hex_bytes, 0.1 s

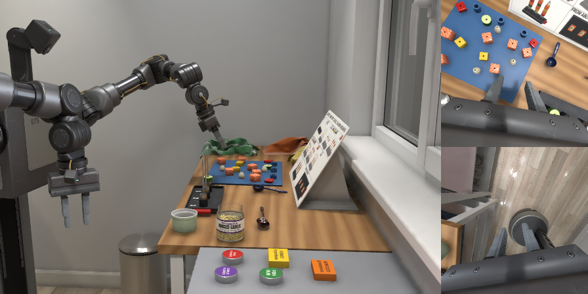R -348 409 1061, 0 100 0, -89 0 -46, 32. L 6 362 1730, 45 89 5, 12 -1 -99, 45. Base. Camera 511, 0 21 98, 100 0 0

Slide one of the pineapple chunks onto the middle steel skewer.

800800800800800800B508497028AF8337D87AD979800800800
